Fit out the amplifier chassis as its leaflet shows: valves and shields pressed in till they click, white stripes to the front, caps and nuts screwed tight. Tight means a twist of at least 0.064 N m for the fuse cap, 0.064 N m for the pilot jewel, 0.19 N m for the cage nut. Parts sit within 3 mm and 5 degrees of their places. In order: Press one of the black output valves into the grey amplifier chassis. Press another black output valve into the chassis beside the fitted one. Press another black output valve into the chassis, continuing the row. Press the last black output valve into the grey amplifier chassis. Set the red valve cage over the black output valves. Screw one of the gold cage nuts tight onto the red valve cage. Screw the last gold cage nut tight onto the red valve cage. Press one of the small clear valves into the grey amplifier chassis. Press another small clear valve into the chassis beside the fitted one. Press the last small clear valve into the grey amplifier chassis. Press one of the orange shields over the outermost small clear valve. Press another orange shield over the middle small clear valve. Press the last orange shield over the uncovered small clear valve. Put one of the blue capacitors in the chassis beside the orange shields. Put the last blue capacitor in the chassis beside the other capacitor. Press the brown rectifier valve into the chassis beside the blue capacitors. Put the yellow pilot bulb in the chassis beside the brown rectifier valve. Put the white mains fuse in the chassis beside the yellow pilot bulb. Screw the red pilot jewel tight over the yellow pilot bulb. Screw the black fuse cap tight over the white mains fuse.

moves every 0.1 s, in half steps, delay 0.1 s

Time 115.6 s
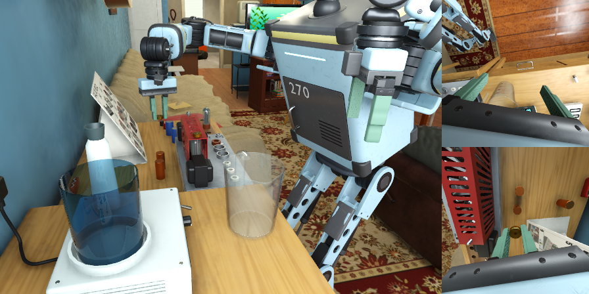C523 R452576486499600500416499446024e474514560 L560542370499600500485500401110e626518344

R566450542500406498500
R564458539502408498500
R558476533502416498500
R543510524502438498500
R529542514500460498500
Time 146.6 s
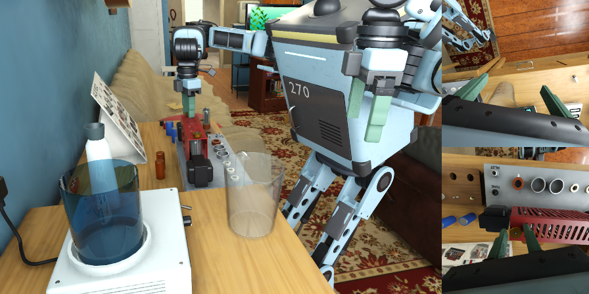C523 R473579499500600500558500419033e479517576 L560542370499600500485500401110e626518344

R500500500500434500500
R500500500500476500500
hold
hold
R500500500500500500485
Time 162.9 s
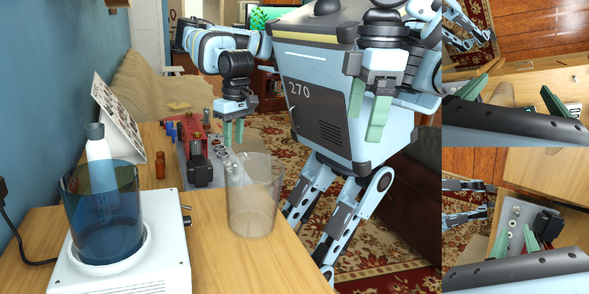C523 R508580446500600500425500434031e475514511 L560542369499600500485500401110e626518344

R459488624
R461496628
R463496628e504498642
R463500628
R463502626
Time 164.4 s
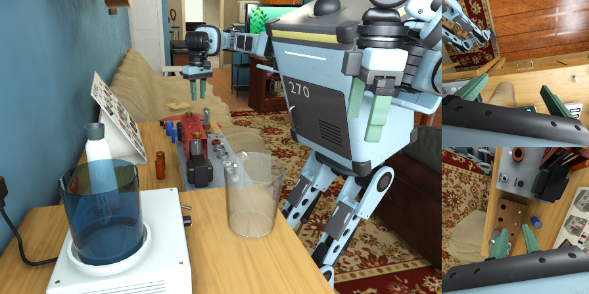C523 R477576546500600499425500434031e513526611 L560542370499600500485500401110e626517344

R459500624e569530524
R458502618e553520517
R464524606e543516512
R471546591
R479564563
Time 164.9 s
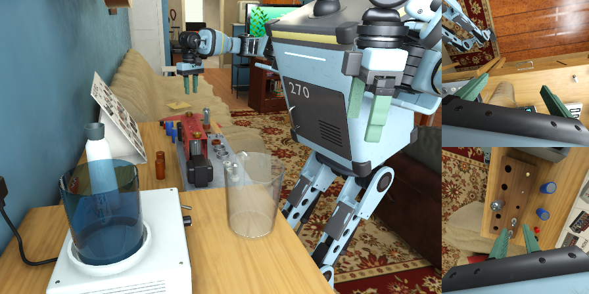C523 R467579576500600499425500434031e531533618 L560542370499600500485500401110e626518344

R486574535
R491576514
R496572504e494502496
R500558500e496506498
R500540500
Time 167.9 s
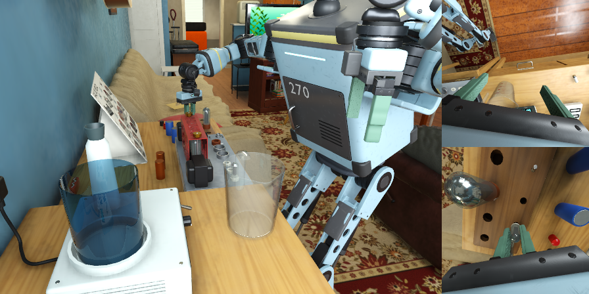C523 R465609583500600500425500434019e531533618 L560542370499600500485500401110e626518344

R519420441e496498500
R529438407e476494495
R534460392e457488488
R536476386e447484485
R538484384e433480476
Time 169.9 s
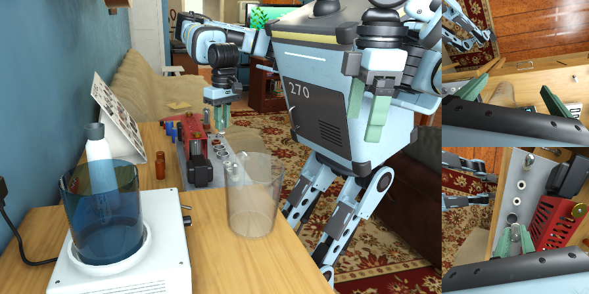C523 R502580469500600501425500434019e471510538 L560542370500600500485500401110e626518344

R526532417
R517558445
R505570472
R501570490
R498554498e501526490
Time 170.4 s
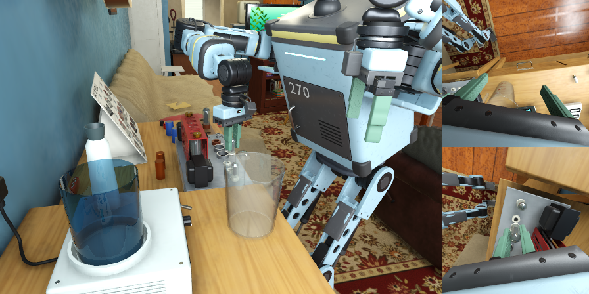C523 R509590450500600501425500434019e474516516 L560542370499600500485500401110e626518344

R498536502
R498518502
hold
hold
R500500500
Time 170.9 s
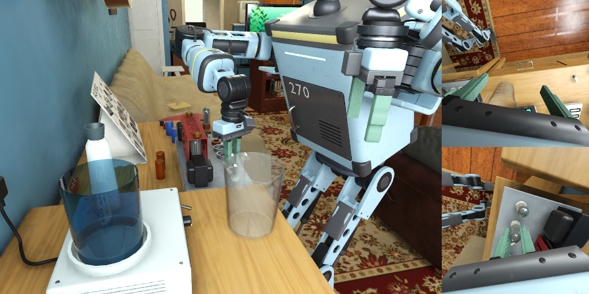C523 R509599450500600500425500434019e474521514 L560542370499600500485500401110e626518344

hold
R500502502
R498506506
R498508506
R498510502
R498512500
R498514502
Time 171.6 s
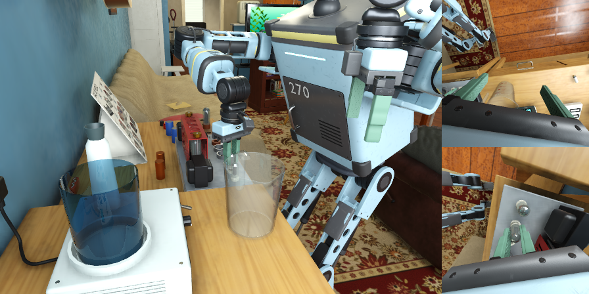C523 R508600450500600500425500434019e473522515 L560542370499600500485500401110e626518344

R498512502
hold
hold
R498508502
R498510502
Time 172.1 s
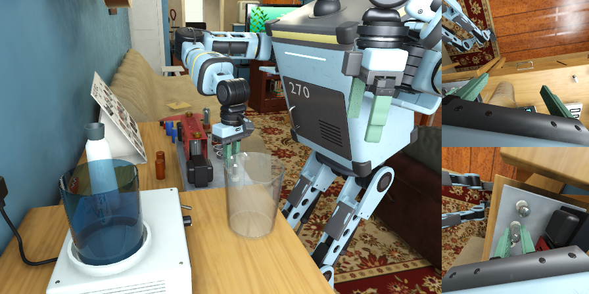C523 R508601450500600500425500434019e473522515 L560542370499600500485500401110e626518344

R498512502
R498514502
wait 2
R498508502
R498504502
R498502502
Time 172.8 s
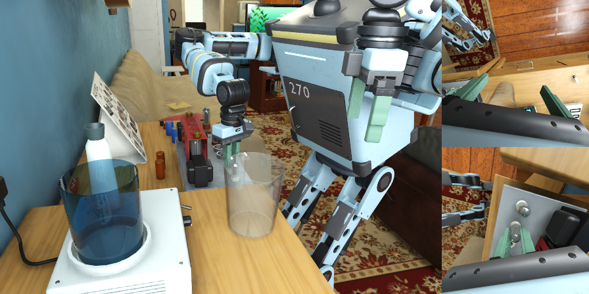C523 R508602450500600500425500434019e473523515 L560542370499600500485500401110e626518344

hold
hold
R498502502500500500515
R498502502500500500511
hold
hold
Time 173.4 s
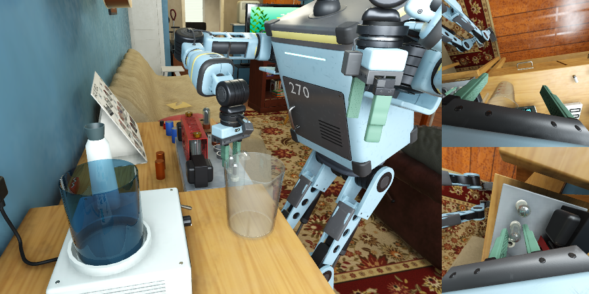C523 R508602451500600500425500434030e473523515 L560542370499600500485500401110e626518344

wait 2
R500480500
R500454504
R497422512
R493404526502498500500e498440536
R483418561502496500500e494446570
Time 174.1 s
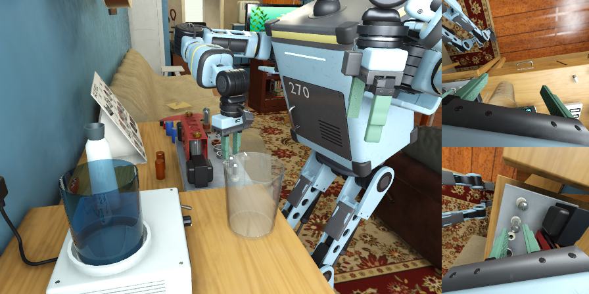C523 R508593452500600500425500434030e473518518 L560542370499600500485500401110e626518344

R471450597500492500500e490470612
R462480618500490500500e493492636
R461500626502490498500e502504644
R463508626502490498500e516510643
R464508620500490500500
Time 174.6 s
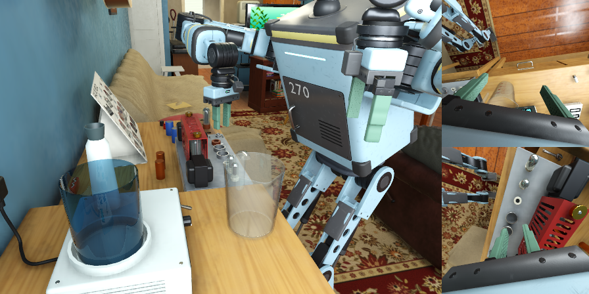C523 R500581477500600500430500429030e472511547 L560542370499600500485500401110e626518344

R461508624502488500500
R457506630502488500500
R459508628502490500500
R463510624502490500500
R463508622502490500500
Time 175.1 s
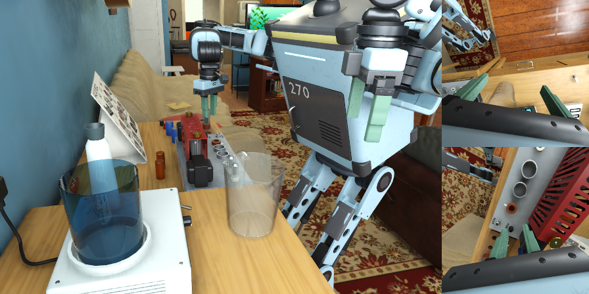C523 R489582510500600500437500422030e486518587 L560542370499600500485500401110e626518344

R463506622502490500500
R461504624502490500500
R459504624502490500500
R457506624502490500500e600536547
R459508624502488500500
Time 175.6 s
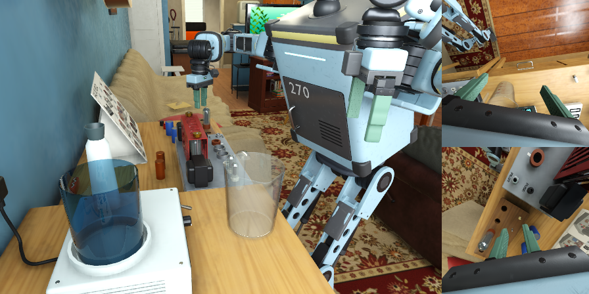C523 R479584543500600500445500416030e515528612 L560542370499600500485500401110e626518344

R459508626500488502500
R461508630502490500500
R459506628502490500500e546516510
R459508624502490500500e530516506
R464524610502492502500e520508503
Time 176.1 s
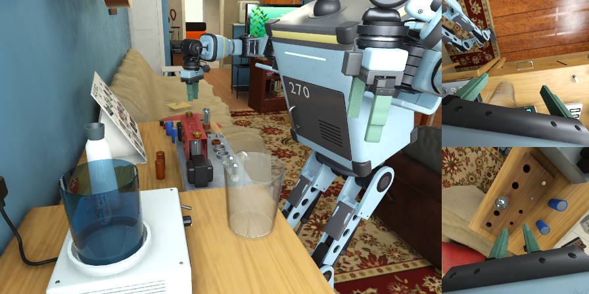C523 R469585577500600499454500411030e534535619 L560542370499600500485500401110e626518344

R469542590502492502500e512500503
R481558559
R489568527502498500500
R494558508e492500498
R498542502e494506498
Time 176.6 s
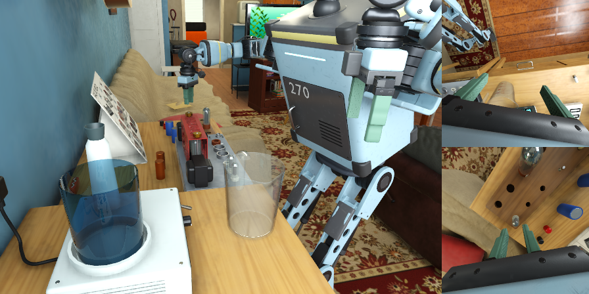C523 R463597597500600500459500409030e536535619 L560542370499600500485500401110e626518344

R498520500
R498506500
hold
hold
R498514500500500500504
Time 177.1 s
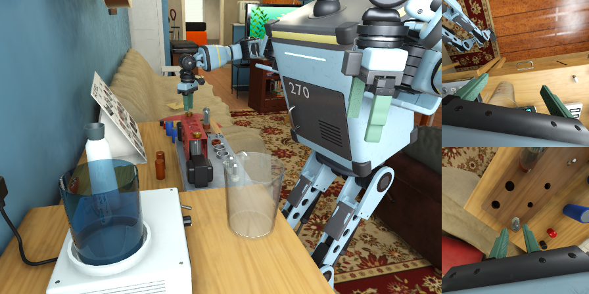C523 R462603597500600500459500409030e535536619 L560542370499600500485500401110e626518344

R496528502
R498538502
R498540500
R500534500
R500522500
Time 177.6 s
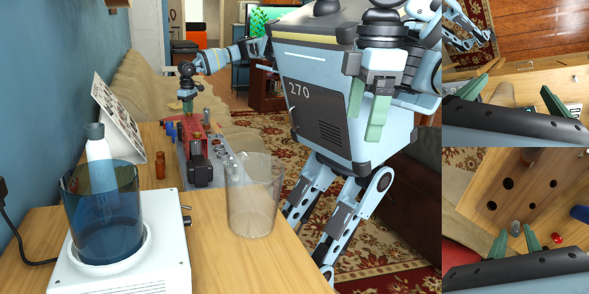C523 R461611597500600500459500409034e533535619 L560542370499600500485500401110e626518344

R500512502
hold
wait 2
R502500500500500500481
hold
hold
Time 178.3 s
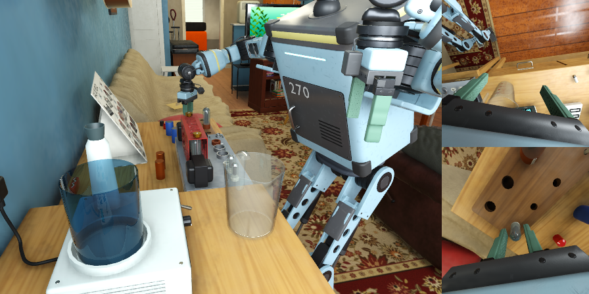C523 R462614598500600500459500409033e532535618 L560542370499600500485500401110e626518344

hold
hold
R500500500500500500494
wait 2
R500480498e506508500
R502456496
R505432484
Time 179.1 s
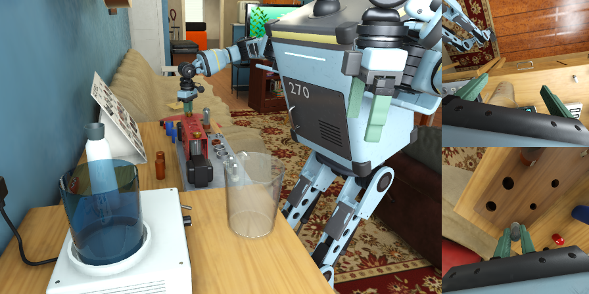C523 R462611597500600500459500409019e533535619 L560542370499600500485500401110e626518344

R508420464
R518432433e502502500
R527454405e490504497
R534474390e476494495
R536486384e464486492
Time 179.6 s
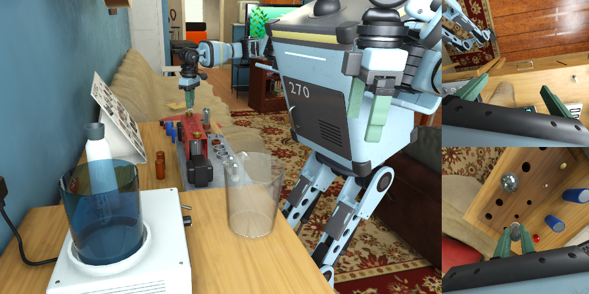C523 R466594581499600501459500409019e534536619 L560542370499600500485500401110e626518344

R538488382e455488488
R538484382
R538482380
R541482378
R538484380
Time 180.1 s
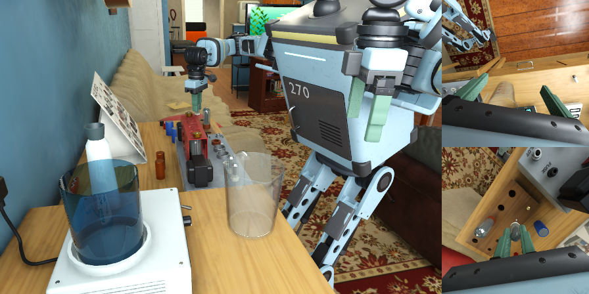C523 R477590549500600501459501409019e521531615 L560542370499600500485500401110e626518344

R538486384
R538488386e400458429
R538488386
R536484386
R538484384
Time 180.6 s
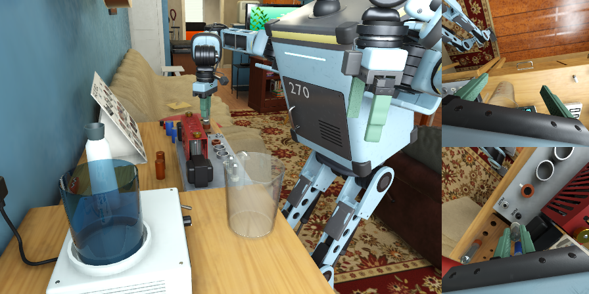C523 R487586518500600501459501409019e494521597 L560542370499600500485500401110e626518344

R536482384e423462372
R532482382e435460364 Le502496498
R532484382e451466361
R532484382
R536492384
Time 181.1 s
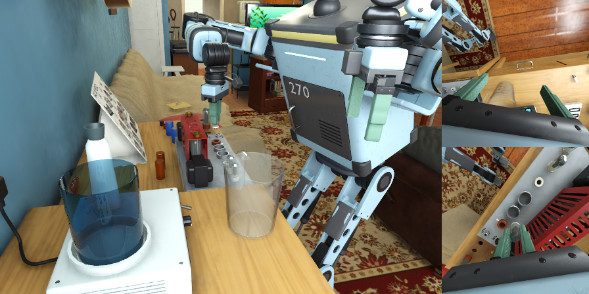C523 R497582487500600501459501409019e475510562 L560542370499600500485500401110e626517344

R534500390
R529524409e496506392
R521550435
R512564465
R503566486
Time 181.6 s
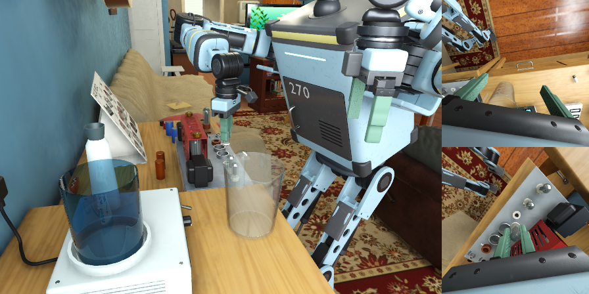C523 R505588463500600501459501409019e472511531 L560542369499600500485500401110e626517344

R500556498
R500540500
R500518500
hold
hold
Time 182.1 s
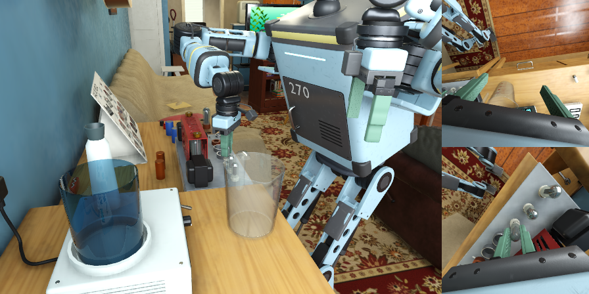C523 R505599462500600500459500409019e471519527 L560542370499600500485500401110e626517344

R500504502
R500506504
R500508502
R500510500
R500512500
R500514502
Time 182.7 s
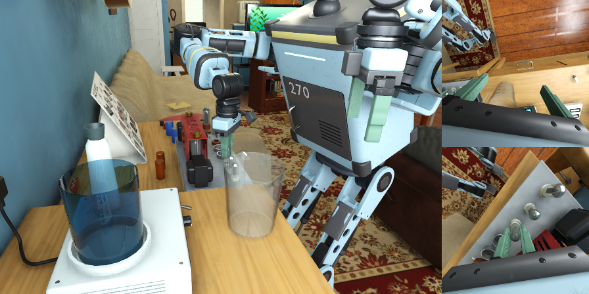C523 R505600462500600500459500409020e471520527 L560542370499600500485500401110e626517344

hold
R500510502
hold
hold
R500508502
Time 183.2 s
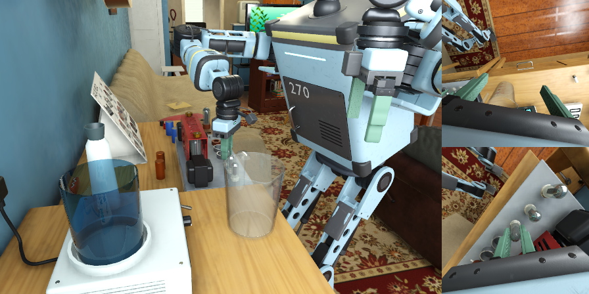C523 R505602462500600500459500409019e471521527 L560542370499600500485500401110e626517344

R500510502
R500512502
R500514502
hold
hold
R500510502
R500504502
hold
R500502502
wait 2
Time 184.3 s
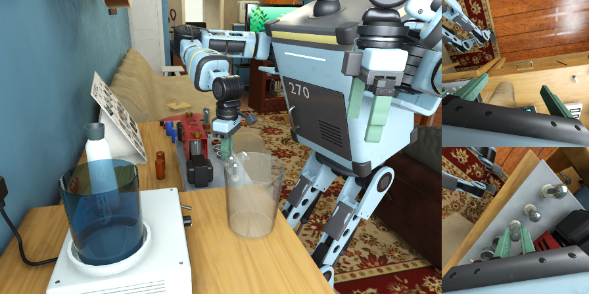C523 R505602462500600500459500409019e471521527 L560542370499600500485500401110e626517344

R500502502500500500514
R500502502500500500511
hold
hold
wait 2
R500482500500500500514
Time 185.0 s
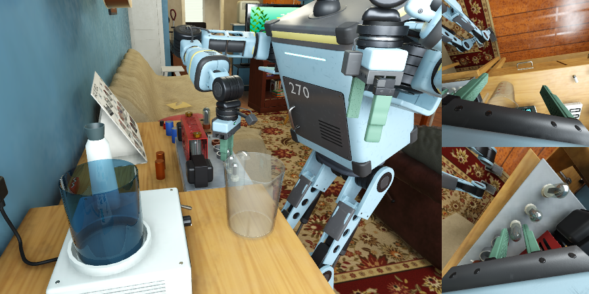C523 R505602463500600500459500409030e471521527 L560542370499600500485500401110e626517344

R500460498e502470504
R498430500e506452506
R494410502
R478402509502504500500
R453410518502510500500
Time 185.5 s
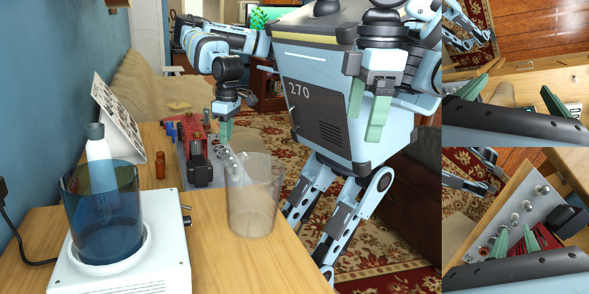C523 R504585463500600500459500409032e471512529 L560542370499600500485500401110e626518344

R424440528500514500500
R402470535500518498500
R392488538500520498500e502504566
R390494540500520500500e505502554
R388496542502520502500
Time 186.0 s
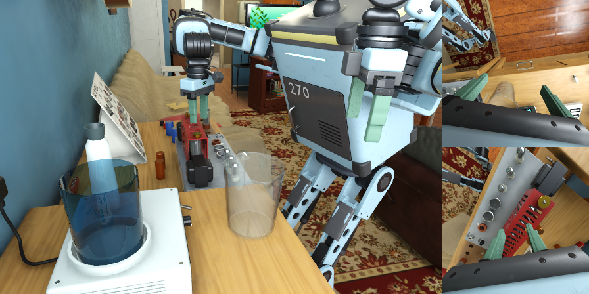C523 R481574471501600500446500416044e472507546 L560542370499600500485500401110e626518344

R388500540502520502500
R392516538500520500500
R406534533500516500500
R437556523500510502500
R463568512500506502500
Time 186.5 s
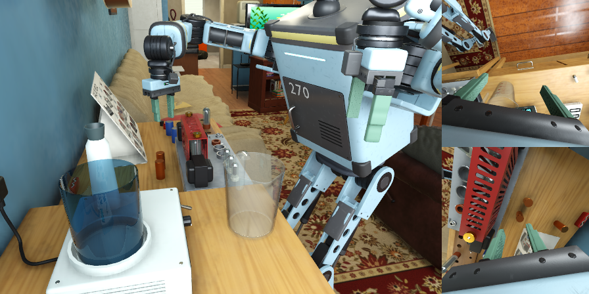C523 R453578481501600500432501426044e473512555 L560542370499600500485500401110e626518344

R484572505500504502500e494528492
R494570500e496522492
R498570500
R500568500
R500554498
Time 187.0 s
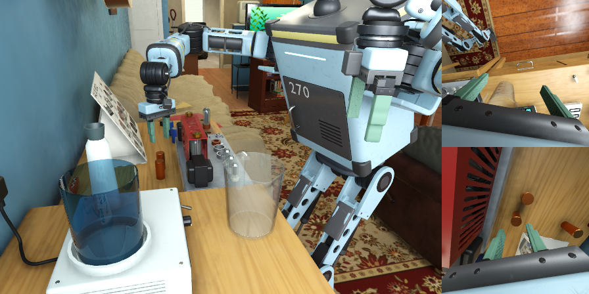C523 R450597482500600500431500428044e471520553 L560542370499600500485500401110e626517344

R500534498
R500518500
hold
hold
hold
R500520498
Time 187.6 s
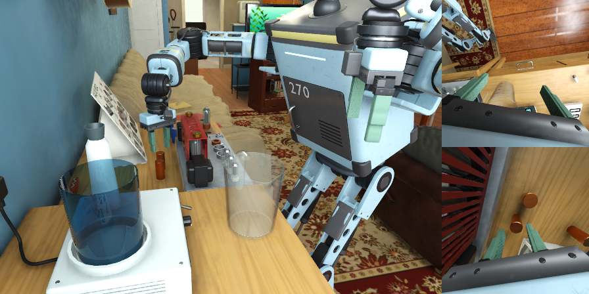C523 R450604482500600500431500428044e471524552 L560542370499600500485500401110e626517344

R500540496
R502548498
R500538500
R500522500
hold
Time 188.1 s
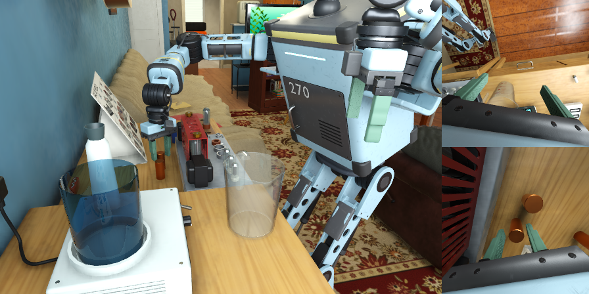C523 R450612482500600500431500428044e471529550 L560542370499600500485500401110e626517344

R500500500
hold
R500500500500500500479
hold
hold
hold
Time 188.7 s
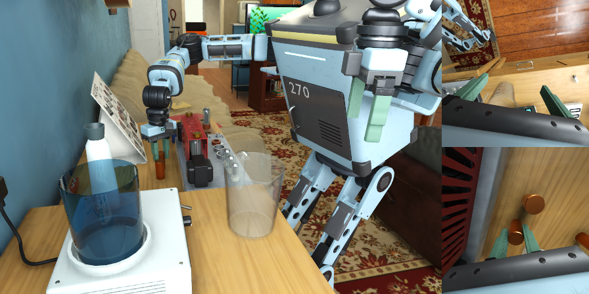C523 R450613482500600500431500428028e471529550 L560542370499600500485500401110e626517344

hold
hold
R500480502500500500494
R500456500
R500426492e500460502
R503410478e500452494
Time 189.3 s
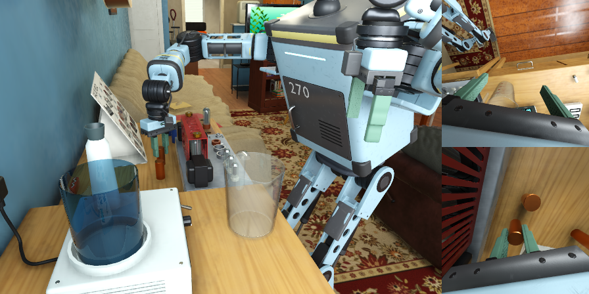C523 R450607482500600500431500428028e471527551 L560542370499600500485500401110e626517344

R511406450e498454468
R518416423
R521432403
R522444393
R528456393
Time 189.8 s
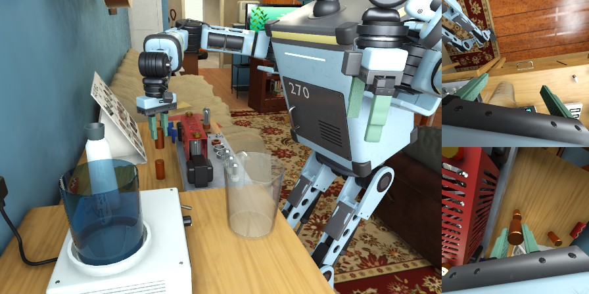C523 R454585463500600500431500428028e470516540 L560542370499600500485500401110e626518344

R538456394
R559462407e518476417
R580466420
R597474443
R612484464
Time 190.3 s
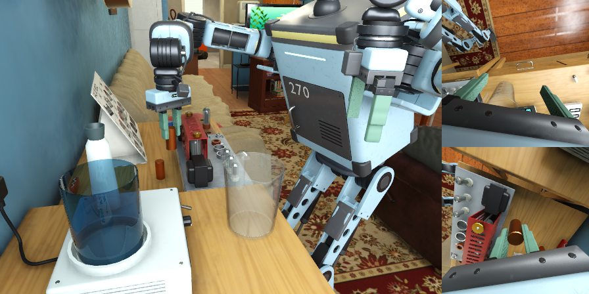C523 R469575438500600500431500428028e474511516 L560542370499600500485500401110e626517344

R619490484
R622496502
R620500512500500498500e511480485
R607508516e511484483
R581526512e507502480
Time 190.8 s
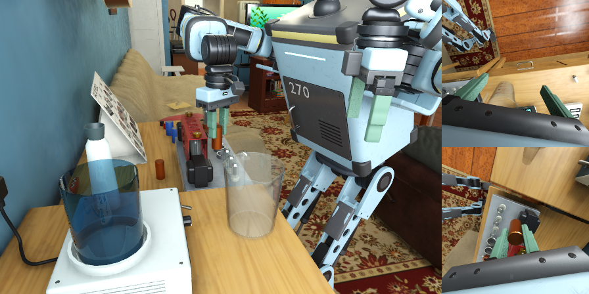C523 R501573437499600500431500428028e478506510 L560542370499600500485500401110e626517344

R550542507e503516482
R524544501e501518486
R506534500
R500520500
hold
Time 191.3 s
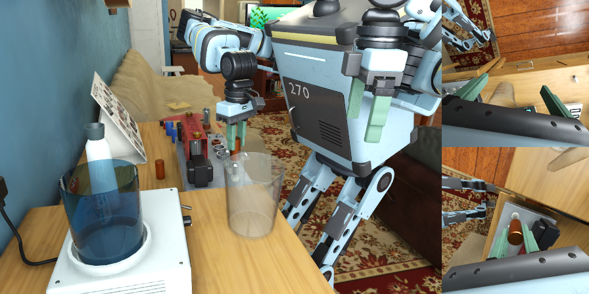C523 R511583438500600500431500428028e479508506 L560542370499600500485500401110e626518344

R500500500
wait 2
R500504500
R502510498
R502522498
R502532500
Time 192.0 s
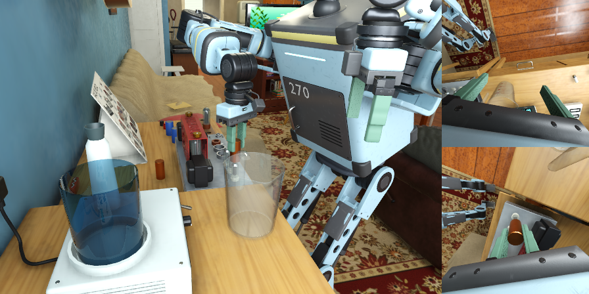C523 R511584438500600500431500428028e478509505 L560542370499600500485500401110e626518344

R502540500
R502540500
R502538500
R500536500
R500528500
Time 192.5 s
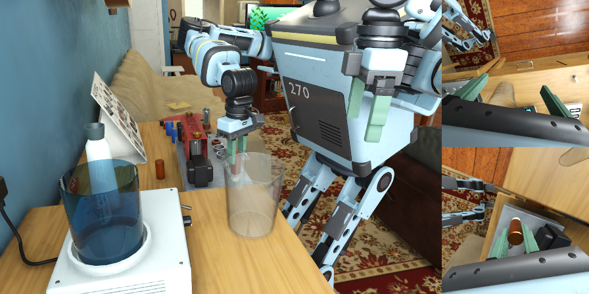C523 R512594438500600500431500428028e478515503 L560542370499600500485500401110e626518344

R500520500500504500500
R500512500500528500500
R498514500500556500500
R498514502500568498500
R500514502500572498500e500500500
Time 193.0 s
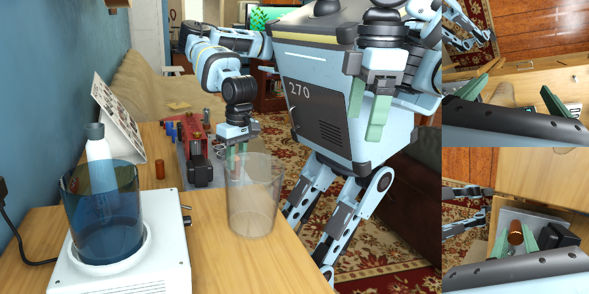C523 R511597438499600500418500443028e478517503 L560542370499600500485500401110e626517344

R500502502500570500500
R500500500500566500500
R502498500500544500500
R500498500500516500500
hold
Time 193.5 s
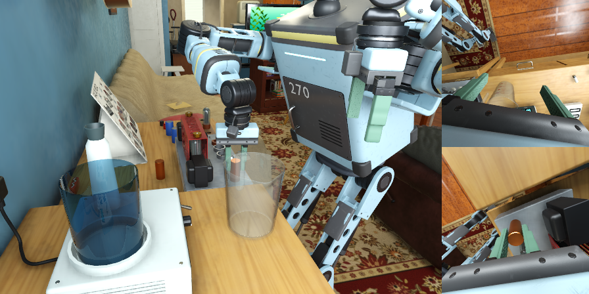C523 R511599438500600500400500497028e478517502 L560542370499600500485500401110e626517344

hold
R500504500
R500508500
R500508500
R502510500
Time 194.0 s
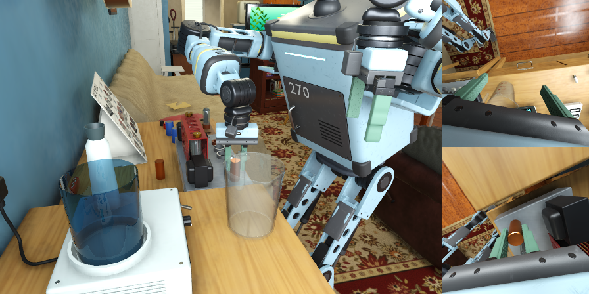C523 R511599438500600500400500498028e478517503 L560542370499600500485500401110e626517344

hold
hold
R502506500
R502502500
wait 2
R502502500500500500514
R502502500500500500510
hold
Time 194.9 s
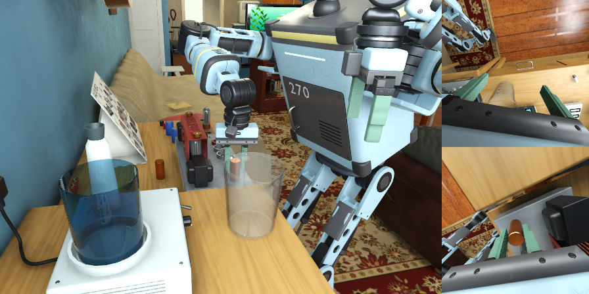C523 R511599438500600500400500498040e478517502 L560542370499600500485500401110e626517344

hold
hold
hold
R500478500
R502454500
R500422500
